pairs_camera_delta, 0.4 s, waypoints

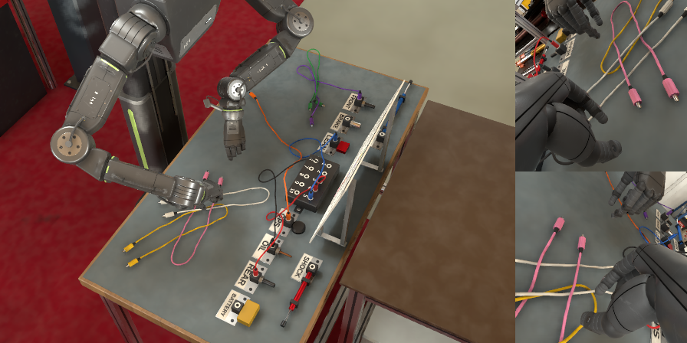R -142 90 1608, 3 63 78, 51 -68 53, 13, tips 13 22 105, 12 57 105, 5 37 62, -8 34 56, -18 33 50. L -81 -55 1725, 3 63 78, -3 -78 63, 13, tips 13 -22 105, 13 -57 105, 6 -37 62, -8 -34 55, -18 -33 50. Base. Camera 1381, -3 -63 -78

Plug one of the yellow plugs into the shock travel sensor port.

R: position x=-1 y=+3 z=-1 rotation rx=+0.2 ry=+0.1 rz=-0.1 grip=+1 thumb thumb_x=+0 thumb_y=+1 thumb_z=+0 index index_x=+1 index_y=+0 index_z=+0 middle middle_x=+0 middle_y=+0 middle_z=+0 ring ring_x=+0 ring_y=+0 ring_z=-1 little little_x=+0 little_y=+0 little_z=-1 | L: position x=-1 y=+2 z=-1 rotation rx=+0.4 ry=+0.6 rz=+0.2 grip=-1 thumb thumb_x=+0 thumb_y=+0 thumb_z=+0 index index_x=+0 index_y=+0 index_z=+0 middle middle_x=+0 middle_y=+0 middle_z=+0 ring ring_x=+0 ring_y=+0 ring_z=+0 little little_x=+0 little_y=+0 little_z=-1 | base forward=+0 left=-73 turn_left=+0.0
